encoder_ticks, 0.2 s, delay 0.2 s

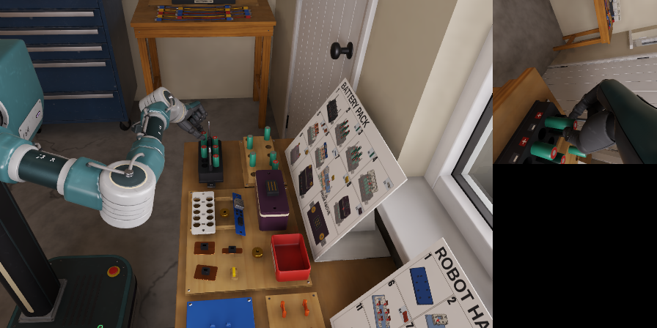R joints 78 18 -91 108 43 -51 -1, 498 176 83, 57 2 -82, -3 100 0, 5, tips 16 33 124, 16 59 125, 7 45 62, -10 43 56, -22 41 51. Torso joints 601. Camera 563 -749 758, 6 75 -65, 100 -6 2
2932,2253,1010,3278,2533,1466,2040,5,16,33,124,16,59,125,7,45,62,-10,43,56,-22,41,51,601

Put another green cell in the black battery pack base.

2919,2251,1006,3273,2517,1472,2042,0,18,49,119,18,43,119,7,45,63,-11,43,56,-21,41,52,601
